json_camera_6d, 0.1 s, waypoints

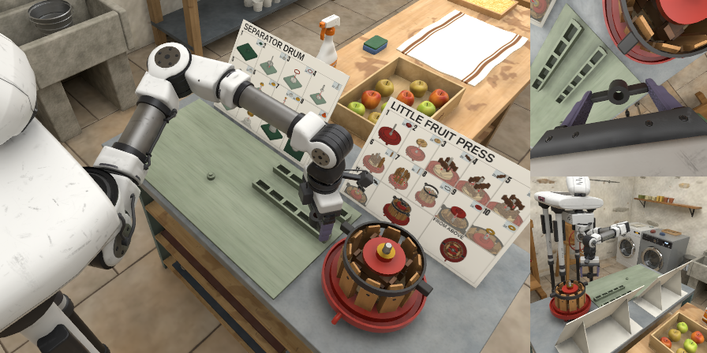R 114 91 924, -2 65 76, 24 74 -63, 92. Base. Camera 931, 2 -66 -75
{"arm": {"position": [0.114, 0.091, 0.924], "rotation": [0.970, -0.172, 0.175, 0.244, 0.737, -0.630], "gripper": 0.092}, "base": [0.000, 0.000, 0.000]}

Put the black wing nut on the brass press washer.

{"arm": {"position": [0.170, 0.105, 0.854], "rotation": [0.998, 0.051, -0.020, -0.052, 0.754, -0.655], "gripper": 0.082}, "base": [0.000, 0.000, 0.000]}
